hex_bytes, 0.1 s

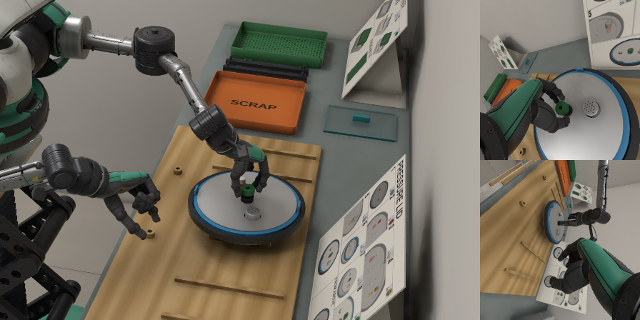R -117 932 1191, 60 76 -24, 37 0 93, 24, tips 15 20 124, 15 74 126, 6 43 74, -10 40 66, -21 40 59. L 80 1031 1464, 0 100 -1, -81 0 -58, 35, tips 15 -22 125, 24 -72 125, 6 -72 125, -10 -40 66, -21 -39 59. Base. Camera 1149, 3 55 84, 100 -6 0

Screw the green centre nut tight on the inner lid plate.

800800800800800800BF880080080080080080080080080080080080080080080080C8068077E580663FA15800800800800800800800800800800800800800800800800800800
